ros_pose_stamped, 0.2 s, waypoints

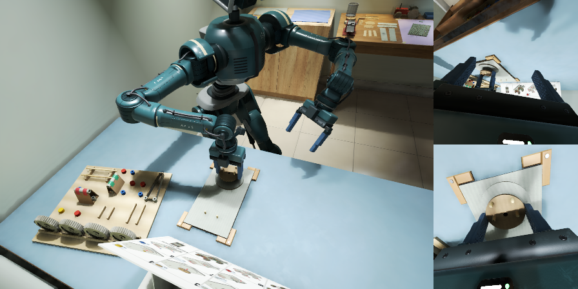R 382 -350 45, 0 0 -100, 87 49 0, 71. L 485 -107 127, -10 -56 -82, 98 -18 0, 110. Base. Camera 825 -676 712, -61 40 -69, 61 79 -9
right_pose: {position: {x: 0.3819, y: -0.3495, z: 0.0451}, orientation: {x: 0.507, y: 0.862, z: 0.002, w: 0.001}}
right_gripper: {position: 0.0712}
left_pose: {position: {x: 0.4849, y: -0.1073, z: 0.1269}, orientation: {x: 0.735, y: 0.610, z: -0.228, w: 0.190}}
left_gripper: {position: 0.1100}
base: {forward: 0.0000, left: 0.0000, turn_left: 0.000}

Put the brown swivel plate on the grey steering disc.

right_pose: {position: {x: 0.3825, y: -0.3503, z: 0.0421}, orientation: {x: 0.507, y: 0.862, z: 0.002, w: 0.001}}
right_gripper: {position: 0.0660}
left_pose: {position: {x: 0.4849, y: -0.1072, z: 0.1269}, orientation: {x: 0.731, y: 0.615, z: -0.224, w: 0.193}}
base: {forward: -0.0001, left: -0.0003, turn_left: 0.000}
